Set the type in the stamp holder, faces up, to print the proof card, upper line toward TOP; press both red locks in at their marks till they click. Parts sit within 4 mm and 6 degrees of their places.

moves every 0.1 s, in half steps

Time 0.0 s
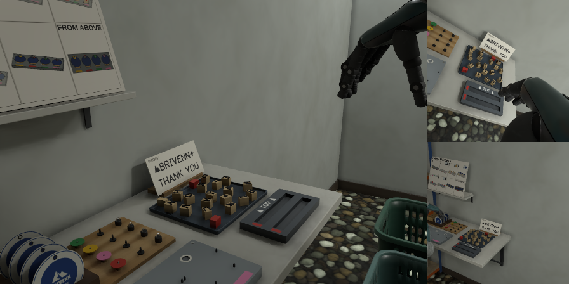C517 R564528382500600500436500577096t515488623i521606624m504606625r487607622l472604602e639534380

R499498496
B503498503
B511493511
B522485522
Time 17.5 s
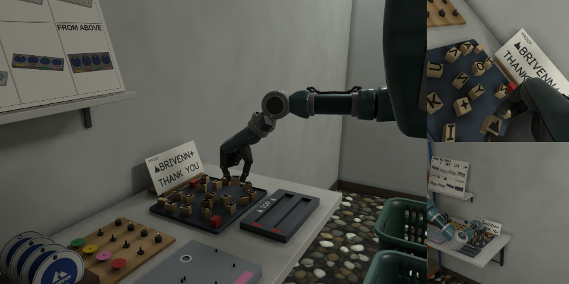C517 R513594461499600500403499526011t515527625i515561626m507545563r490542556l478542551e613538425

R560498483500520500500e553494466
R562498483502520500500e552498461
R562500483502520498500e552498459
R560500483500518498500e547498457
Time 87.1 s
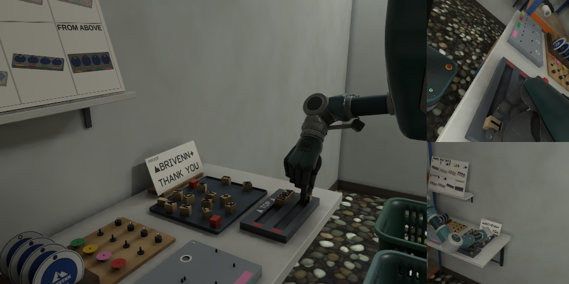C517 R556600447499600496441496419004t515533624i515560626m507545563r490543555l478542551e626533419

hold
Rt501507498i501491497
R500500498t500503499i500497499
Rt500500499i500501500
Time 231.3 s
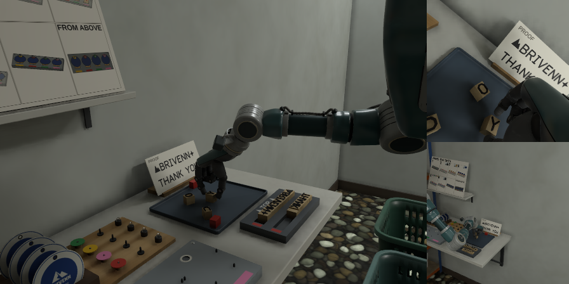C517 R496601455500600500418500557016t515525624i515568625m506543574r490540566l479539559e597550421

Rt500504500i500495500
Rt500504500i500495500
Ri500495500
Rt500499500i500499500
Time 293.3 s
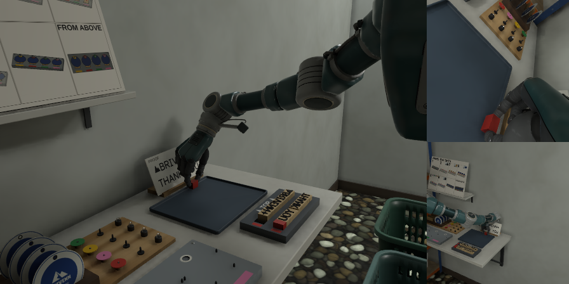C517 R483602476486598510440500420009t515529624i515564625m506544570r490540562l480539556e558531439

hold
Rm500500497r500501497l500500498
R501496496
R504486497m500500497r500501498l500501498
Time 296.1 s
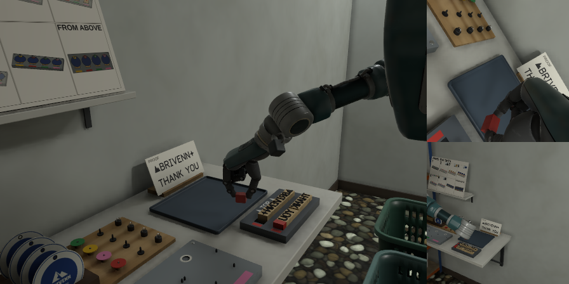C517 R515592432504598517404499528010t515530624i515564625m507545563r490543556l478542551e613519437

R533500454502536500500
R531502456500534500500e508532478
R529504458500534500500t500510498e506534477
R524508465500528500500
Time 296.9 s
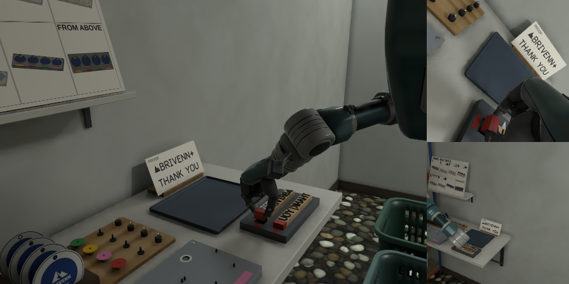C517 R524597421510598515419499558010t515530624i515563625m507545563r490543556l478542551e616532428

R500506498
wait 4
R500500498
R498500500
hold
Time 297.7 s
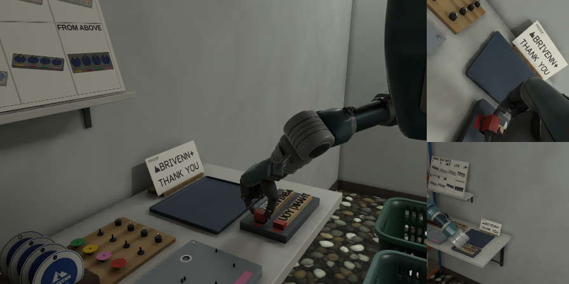C517 R523597421510598515418499558010t515530624i515563625m507545563r490543556l478542551e616532428

hold
hold
R502500498
R504504499500502502500
R504504501502504502500
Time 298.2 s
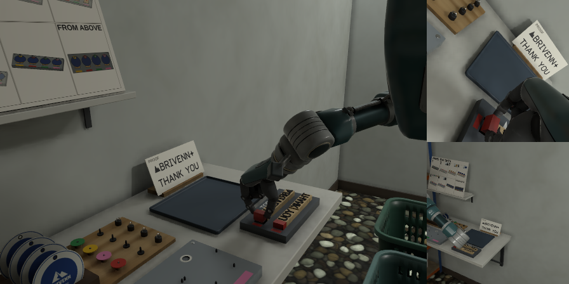C517 R524597421509598515418499558010t515530624i515563625m507545563r490543556l478542551e616532428

R502504502
R500502500500500500500
hold
hold
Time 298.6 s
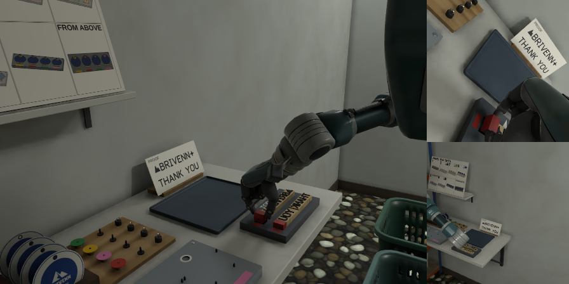C517 R524598422509598516419498559010t515530624i515563625m507545563r490543556l478542551e616532427

R502500498
hold
R500500498
hold
R499502496
R501502496
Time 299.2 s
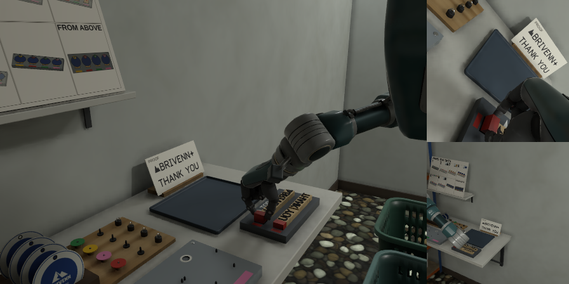C517 R524598422509598516419498559010t515530624i515563625m507545563r490543556l478542551e616533427

R502502498
R502504498
hold
R500502498
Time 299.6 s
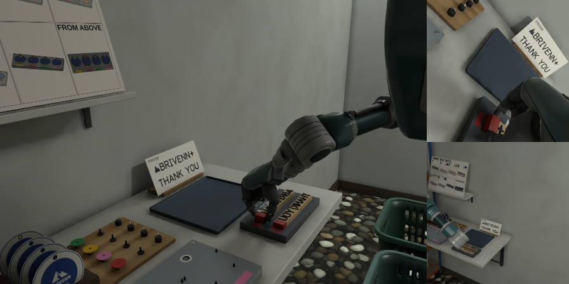C517 R524599422509598516419498559010t515530624i515563625m507545563r490543556l478542551e616533427

R500502498
R500504498
hold
R502500498
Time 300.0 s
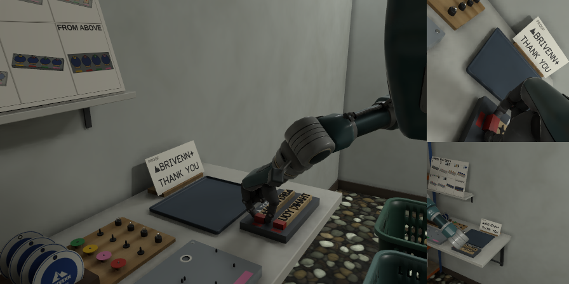C517 R524600422509598516419498559010t515530624i515563625m507545563r490543556l478542551e616533427

R502500498
hold
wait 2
Rt501508498i501492498
Rt500503499i500497499
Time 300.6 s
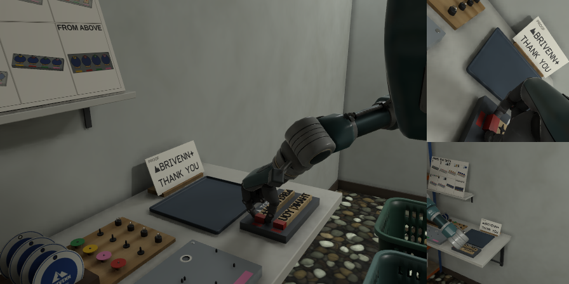C517 R524600422509598516419498559010t515530624i515564625m507545563r490543556l478542551e616533427

Rt500499500i500501500
Rt500499500i500501500
Rt500498500i500502500
Rt500497500i500502500
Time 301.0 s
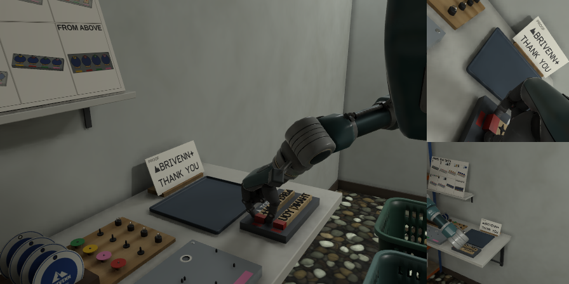C517 R524600422509598516419498559013t515528624i515566626m507545563r490543556l478542551e616533427

Ri500502500
hold
hold
hold
R500490498m500499502r500499501l500499501
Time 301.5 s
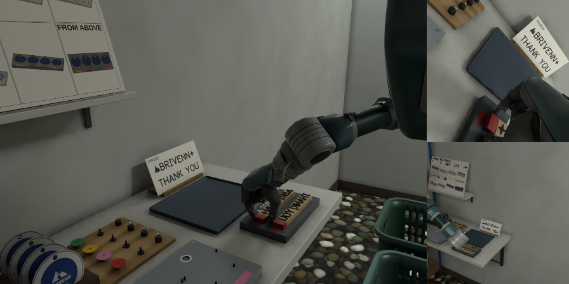C517 R524600422509598516419498559016t515526624i515568626m507545563r490543556l478542551e616533427

R500482500m500499505r500499502
R500478498m500500506r500498506l501498505
R499478496498500500500r500499504l501499503
R499478496490498504500t500501500m500501504r500499506l501498503
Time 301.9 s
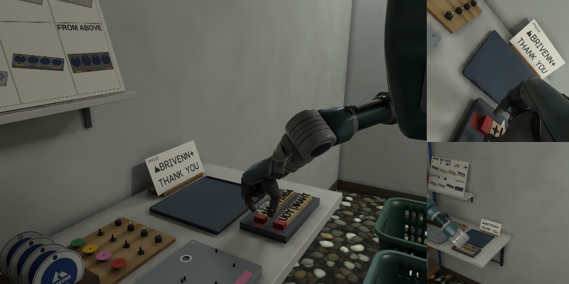C517 R524597422509598515419498559016t515525624i515568626m507545568r490541560l478540554e617531428

R498480500483498509500m500500502r500499505l501499503
R496480503480498512500m500500502
R498480502482498511500m500500502r500500502l500500502
R498486500487498508500
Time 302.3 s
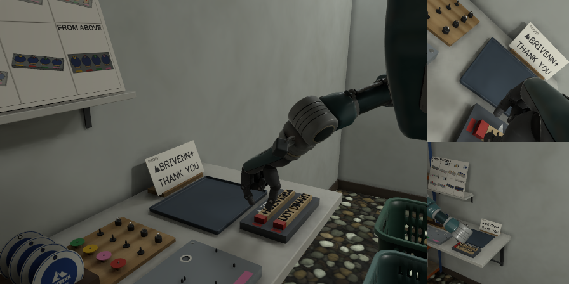C517 R524592422502600504418500558015t515526624i515568626m507545571r490540565l479539558e619520433

Rl500500501
R500500498m499499501l500500501
hold
Rm500499501
Rm500499501
Rt504501500i500503500m500500502
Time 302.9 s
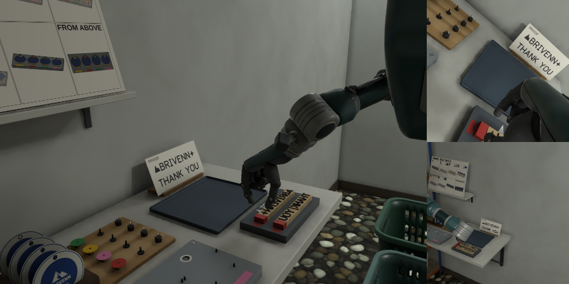C517 R523591422500600500418500557014t515526624i515568626m506543574r490540566l479539559e619518434

Rt528514497i500521500m499502517r500499505l500500502
Rt547534485i501550491m498526544r498509535l500500515
Rt544550469i505560479m497578543r494551553l492523541
Rt518557458i507545477m499604506r493595529l481566535
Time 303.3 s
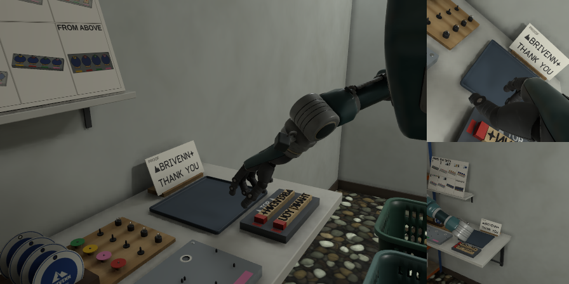C517 R523591422500600500418500557029t568568603i518626612m503598627r486571617l476550594e619518434

Rt494545465i509522484r495586498l480578508
Rt486526479i507508493r499546482l487554485
Rt491508495i502499501m501506495l497520487
Rt498494505i495478517m500479514r500495504l499503497
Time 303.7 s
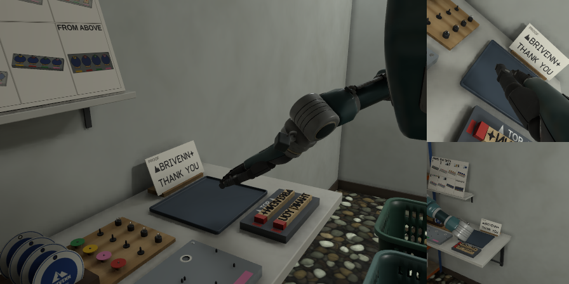C517 R523591422500600500418500557027t558602576i525637604m504650605r483638604l458619589e619518434

Rt496479512i491445527m499432520r502457516l502483511
Rt485466511i493423518m501403486r505414497l512441510
Rt473458502i498435504m502423457r506417459l518425479
Rt472464494i501464496m503466458r505454451l514446459
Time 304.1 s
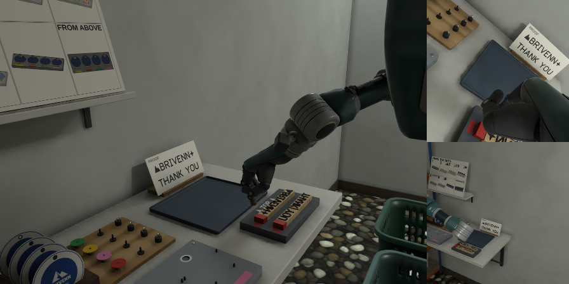C517 R523591422500600500418500557000t537562586i517555626m506546589r489543587l472544585e619518434

Rt481476495r502489471l509483465
Rt491490497m500498493l503499486
Rt496497498i500498500m500500495r500500494l501500495
R502502498t497498498l500500498
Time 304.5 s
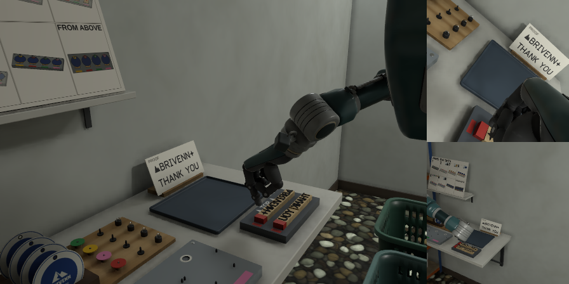C517 R523591422500600500418500557000t522546581i517549625m506543575r490540568l478539560e619518434

R504506497i500498500
R504508497i500499500
R504510497
R506510497502502498500
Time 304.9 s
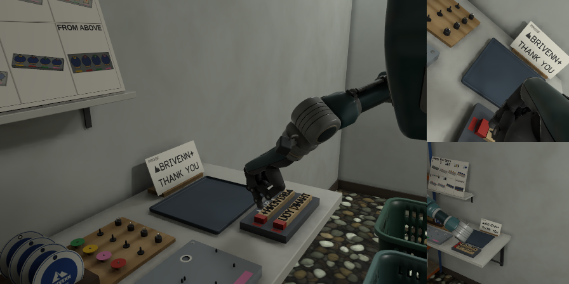C517 R524593422500600500418500557000t521544580i517547624m506544575r490540566l478539560e619518433

R504512497
R502512498
R500510498
R500508498
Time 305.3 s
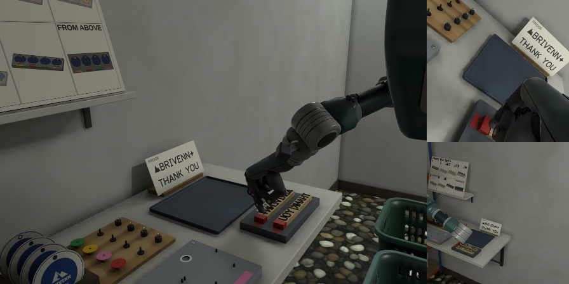C517 R525596422501600500419501558000t521544580i517548624m506544575r490540566l478539560e620521432

R500506498
R502504498
R502502498
R500502498
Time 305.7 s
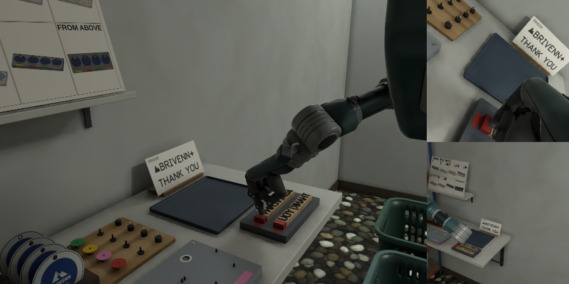C517 R525597422501600500419501558000t521544580i517548624m506544575r490540566l478539560e620521432

R500502498
R500502498
R500502498
R500502498
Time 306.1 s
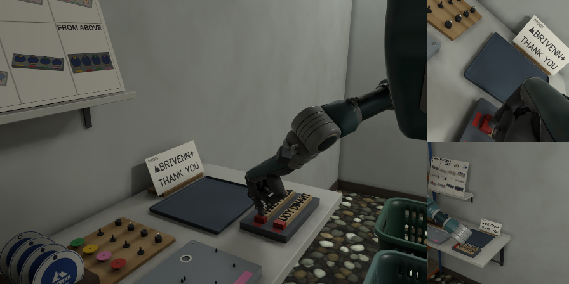C517 R525597422501600500419501558000t521544580i517548624m506544575r490540566l478539560e620522432

R500502498
R499504496
hold
hold
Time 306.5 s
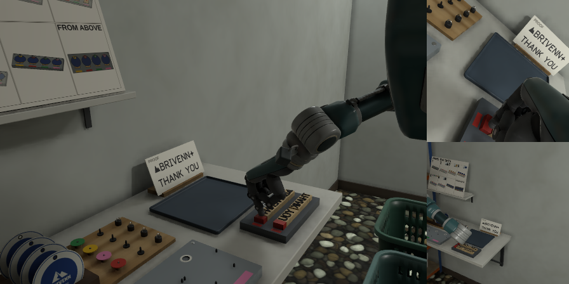C517 R525598422501600500419500558000t521544580i517547624m506544575r490540566l478539560e620522431

R501506496i500501500
hold
R501508496i500502501
R501510496i499503501
Ri499503501
